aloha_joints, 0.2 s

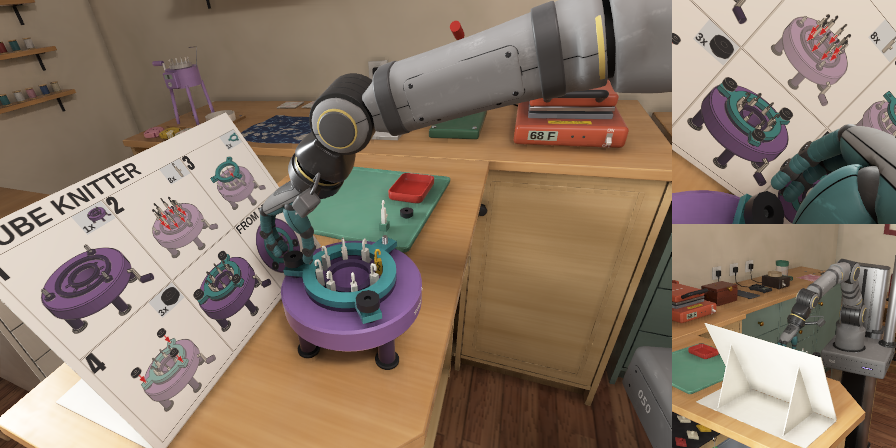R joints 3 29 -9 78 -4 39 14, 615 -98 130, -2 1 -100, 93 -36 -2, 36, tips 13 15 105, 17 63 105, 4 63 105. Torso joints 539. Base. Camera 439 299 425, 23 -82 -52, -97 -20 -11
[0.058, 0.500, -0.148, 1.358, -0.065, 0.677, 0.243, 0.45, 0.013, 0.015, 0.105, 0.017, 0.063, 0.105, 0.004, 0.063, 0.105, 0.539, 0.000, 0.000, 0.000]

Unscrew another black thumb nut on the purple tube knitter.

[-0.233, 0.635, -0.443, 1.200, -0.268, 0.930, 0.967, 0.45, 0.013, 0.015, 0.105, 0.017, 0.064, 0.105, 0.004, 0.063, 0.105, 0.539, 0.000, 0.000, 0.000]
